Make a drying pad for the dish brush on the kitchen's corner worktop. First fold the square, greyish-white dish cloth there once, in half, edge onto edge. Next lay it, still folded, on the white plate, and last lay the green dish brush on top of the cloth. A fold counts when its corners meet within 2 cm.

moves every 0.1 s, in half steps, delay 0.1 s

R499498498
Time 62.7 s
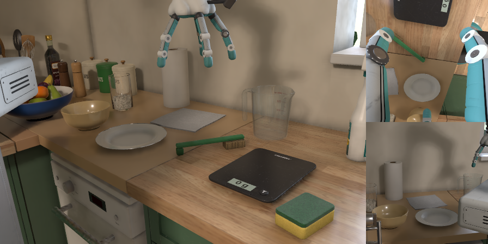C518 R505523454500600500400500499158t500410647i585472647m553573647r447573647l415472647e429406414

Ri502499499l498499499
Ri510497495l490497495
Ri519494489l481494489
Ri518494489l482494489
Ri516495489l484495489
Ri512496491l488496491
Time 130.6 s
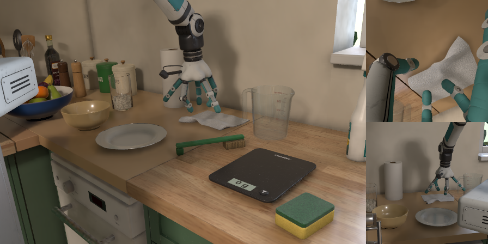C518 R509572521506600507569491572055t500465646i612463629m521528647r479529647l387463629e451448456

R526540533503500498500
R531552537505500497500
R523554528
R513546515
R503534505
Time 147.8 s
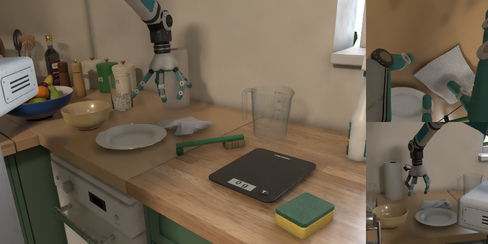C518 R482569545503600494546493412076t500454646i613463629m528537647r473538647l387463629e437457470

R500514493
R501532487498500501500
R503552483498500504500
R503564483
R502562486
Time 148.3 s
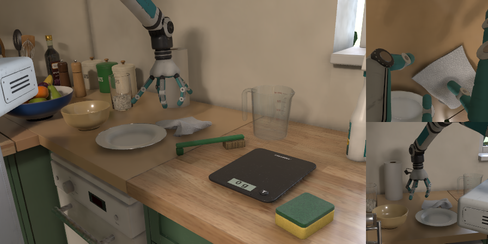C518 R483578543502600493546493412076t500454646i613463629m528537647r473538647l387463629e439463471

R499550491500500500500
R499536496
R499526498
R499512498
hold
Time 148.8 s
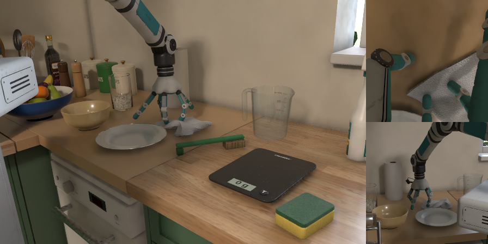C518 R483588542501600493546493412077t500455646i613463629m528537647r472538646l387463629e440469472

R499506496
hold
Rt500501501m498499500
Rt500504501m496496500r503496501
Rt500504500r503496500
Rt500505500m497496500
Rt500506500m497495500r503495500
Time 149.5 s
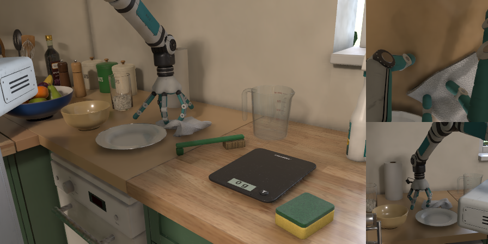C518 R483588542501600493546493412071t500457647i613463629m524534647r473537647l387463629e440469472

Rt500505500m497495500r503496500
Rt500505500m497495500r503496500
Rt500505500m497495500r503496500
Rt500505500m497495500r503496500
Rt500505500m496495500r503496500
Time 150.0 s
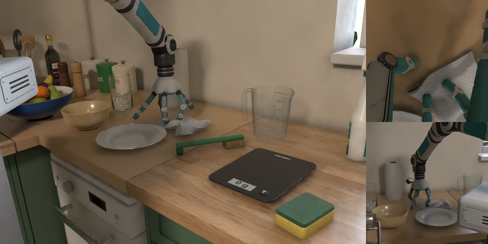C518 R483588542501600493546493412060t500463647i613463629m521528647r475535647l387463629e440469472

Rt500505500m496495500r503496500
Rt500505500m496495500r503496500
Rt500505500m496495500r503496500
Rt500505500m496495499r503496500
Rt500505500m496495499r501500500
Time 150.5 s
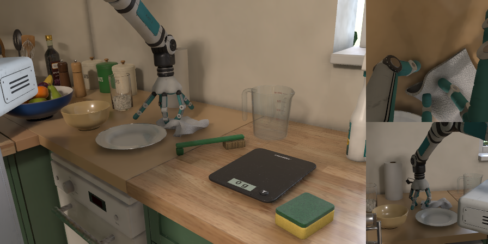C518 R483588541501600492546492412048t500471647i613463629m516522647r476533647l387463629e440469472

Rt500505500m496495499
Rt500505500m497496500
Rt500505500m497496500
Rt500505500m497496500r500500501
Rt500505500m497495500
